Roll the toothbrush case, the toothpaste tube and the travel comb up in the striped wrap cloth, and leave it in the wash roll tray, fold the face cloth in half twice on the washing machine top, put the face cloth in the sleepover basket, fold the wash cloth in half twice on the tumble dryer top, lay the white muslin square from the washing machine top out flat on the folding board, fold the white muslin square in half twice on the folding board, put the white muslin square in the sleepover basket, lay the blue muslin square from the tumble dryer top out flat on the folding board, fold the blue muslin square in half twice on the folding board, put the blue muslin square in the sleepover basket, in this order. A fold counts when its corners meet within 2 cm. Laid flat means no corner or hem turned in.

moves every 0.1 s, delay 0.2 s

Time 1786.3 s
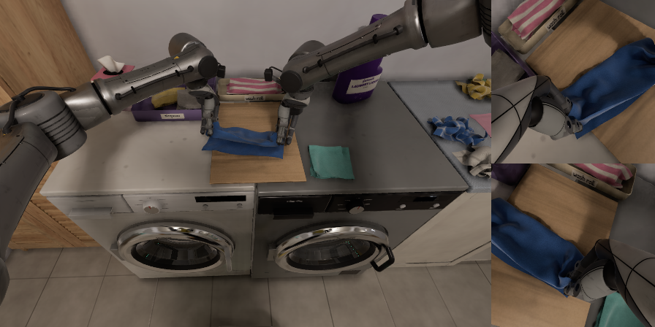C549 R526621378481582446510556582000t518545635i526555636m506553635r489551631e582516326 L473622388498582443479444420000t518455635i523444636m507449636r489448631e412566327 E500549

R499507492t503522491 L499506493t502478491
Rt502522491 Lt502478491
R500499498t502522491 Lt502478491
Rt502522491 Lt502478491
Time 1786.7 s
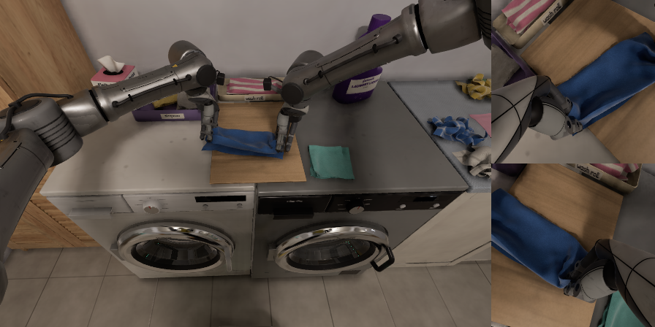C549 R525625375481582446510556582000t518545635i526555636m506553635r489551631e582516326 L472625385498582443479444420000t518455635i523444636m507449636r489448631e409568326 E500549

Rt502522491 Lt502478491
Rt502522491 Lt502478491
Rt502522491 Lt502478491
R500500499t502522491 L500499499t502478491
R499502501t502522491 L499501500t502478491
R498503502500499500500t502522491 L498503501t502478491
R498504503t502522491 L498505501t502478491
R499504503t502522491 L498505501t502478491
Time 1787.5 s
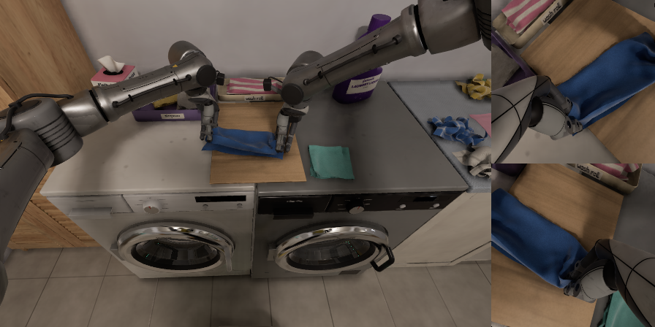C549 R525625375481582446510556582000t518545635i526555636m506553635r489551631e582517326 L472625386498582443479444420000t518455635i523444636m507449636r489448631e409568326 E500549

R499504502t502522491 L498504500500500501500t502478491
R499503501501499500500t502522491 L498503500t502478491
Rt502522491 Lt502478491
R500500500t502522491 Lt502478491
